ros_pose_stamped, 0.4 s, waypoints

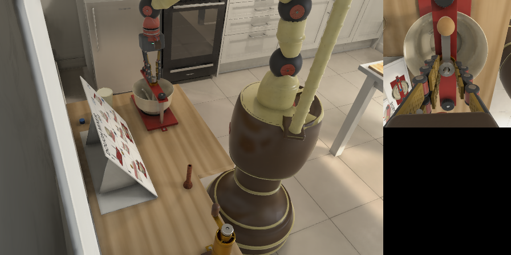R 562 30 184, -6 8 -99, -86 -50 1, 25. Base. Camera 344 1164 912, 3 -75 -66, -99 -10 7
pose: {position: {x: 0.5621, y: 0.0299, z: 0.1843}, orientation: {x: -0.866, y: 0.498, z: 0.046, w: 0.022}}
gripper: {position: 0.0246}
base: {forward: 0.0000, left: 0.0000, turn_left: 0.000}

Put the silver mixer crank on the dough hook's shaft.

pose: {position: {x: 0.5626, y: 0.0306, z: 0.1807}, orientation: {x: -0.866, y: 0.498, z: 0.045, w: 0.022}}
gripper: {position: 0.0000}
base: {forward: -0.0004, left: -0.0003, turn_left: 0.000}
